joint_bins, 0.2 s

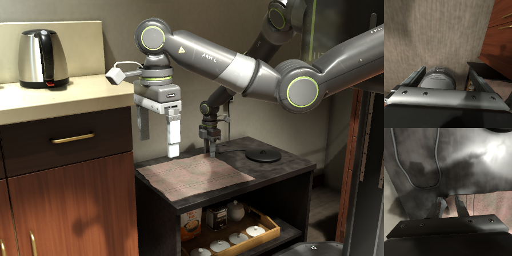R joints -28 52 36 94 -46 112, 7 -710 477, 0 1 -100, 6 100 1, 35. L joints 65 -22 52 -3 -113 32, 593 -91 826, 0 0 -100, 0 -100 0, 110. Torso joints 580. Camera 939 556 1083, -53 -80 -30, -83 55 0

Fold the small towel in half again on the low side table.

128 128 128 128 128 128 66 128 128 128 128 128 128 255 128
